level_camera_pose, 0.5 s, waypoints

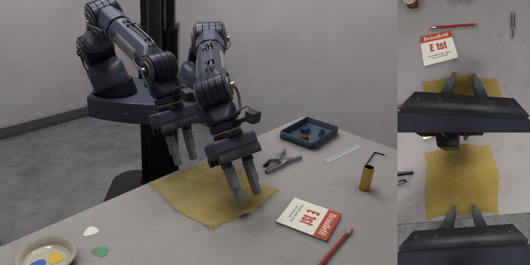R -20 473 869, 29 90 -32, -74 0 -67, 36. L 115 473 723, 34 82 -46, -81 0 -59, 36. Camera 1278, 1 42 91, 100 -3 0
R495618467529590468426500433036 L529618431534582454419500441036

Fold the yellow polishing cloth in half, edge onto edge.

R495626468529590468426500433036 L529626431534582454419500441036
